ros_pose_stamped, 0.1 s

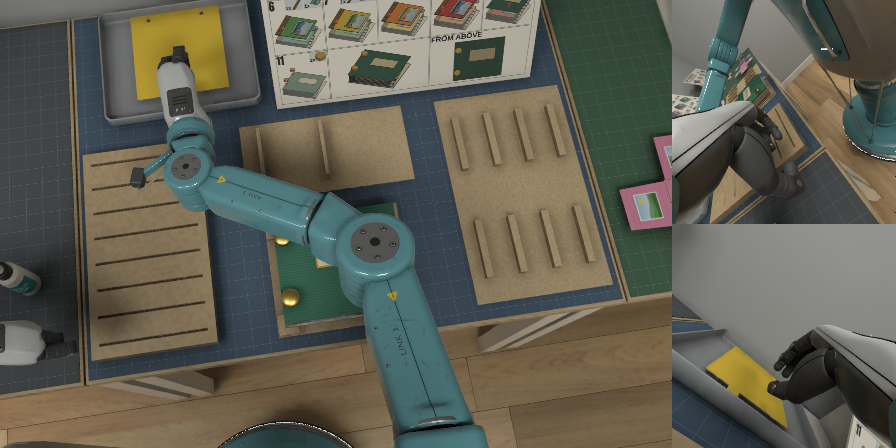R 751 23 60, 65 2 -76, 76 2 65, 17, tips 15 31 125, 22 63 126, 5 63 125. L 345 227 94, 0 0 -100, -1 100 0, 23, tips 16 -20 106, 17 -73 107, 6 -44 74. Base. Camera 199 -143 979, 29 -4 -95, -14 -99 0
right_pose: {position: {x: 0.7510, y: 0.0225, z: 0.0599}, orientation: {x: 0.653, y: 0.673, z: 0.249, w: 0.243}}
right_gripper: {position: 0.0170}
right_thumb: {thumb_x: 0.0153, thumb_y: 0.0308, thumb_z: 0.1246}
right_index: {index_x: 0.0217, index_y: 0.0628, index_z: 0.1259}
right_middle: {middle_x: 0.0046, middle_y: 0.0629, middle_z: 0.1255}
left_pose: {position: {x: 0.3452, y: 0.2268, z: 0.0937}, orientation: {x: 0.005, y: -1.000, z: 0.000, w: 0.000}}
left_gripper: {position: 0.0232}
left_thumb: {thumb_x: 0.0162, thumb_y: -0.0202, thumb_z: 0.1064}
left_index: {index_x: 0.0165, index_y: -0.0731, index_z: 0.1073}
left_middle: {middle_x: 0.0065, middle_y: -0.0438, middle_z: 0.0739}
base: {forward: 0.0000, left: 0.0000, turn_left: 0.000}

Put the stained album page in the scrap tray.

right_pose: {position: {x: 0.7478, y: 0.0218, z: 0.0759}, orientation: {x: 0.653, y: 0.673, z: 0.249, w: 0.243}}
right_gripper: {position: 0.0326}
right_thumb: {thumb_x: 0.0153, thumb_y: 0.0207, thumb_z: 0.1246}
right_index: {index_x: 0.0211, index_y: 0.0730, index_z: 0.1259}
right_middle: {middle_x: 0.0046, middle_y: 0.0730, middle_z: 0.1255}
left_pose: {position: {x: 0.3452, y: 0.2266, z: 0.0936}, orientation: {x: 0.005, y: -1.000, z: 0.000, w: 0.000}}
left_gripper: {position: 0.0357}
left_thumb: {thumb_x: 0.0152, thumb_y: -0.0101, thumb_z: 0.1148}
left_index: {index_x: 0.0155, index_y: -0.0843, index_z: 0.1163}
left_middle: {middle_x: 0.0065, middle_y: -0.0439, middle_z: 0.0734}
